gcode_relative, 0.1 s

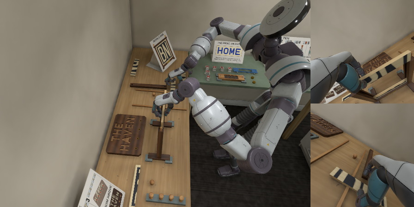R 573 -321 807, 2 8 -100, 99 -16 1, 34, tips 23 21 138, 23 96 140, 9 54 93. L 734 237 1103, -1 0 -100, -98 18 1, 7, tips 22 -42 153, 30 -69 155, 6 -70 154. Base. Camera 859 1012 1994, -7 -69 -72, -100 8 2

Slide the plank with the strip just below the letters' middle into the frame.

T1 G91 G1 X0.0 Y0.0 Z0.0 A0.0 B0.0 C0.0 S33.6
T2 G91 G1 X0.0 Y0.0 Z0.0 A0.0 B0.0 C0.0 S0.0
